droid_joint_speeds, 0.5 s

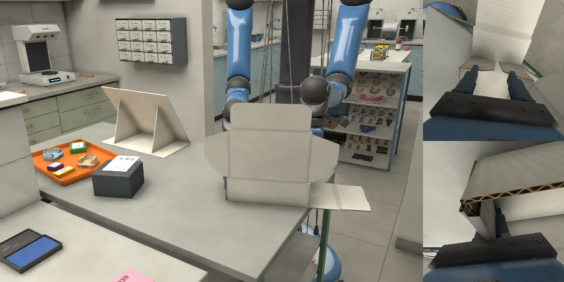R joints -11 19 77 -3 -73 5, 634 -123 22, 40 2 -92, -9 100 -1, 13. L joints -13 29 78 0 -107 -71, 586 98 89, 0 0 -100, 99 11 0, 65. Torso joints 791. Base. Camera 1576 102 526, -90 -27 -35, -28 96 -2

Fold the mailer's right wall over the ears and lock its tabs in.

[0.00, 0.00, 0.03, 0.00, -0.03, 0.00, 0.69, 0.00, 0.00, 0.00, 0.00, 0.00, 0.00, 0.31, 0.001, 0.000, 0.000, 0.002]
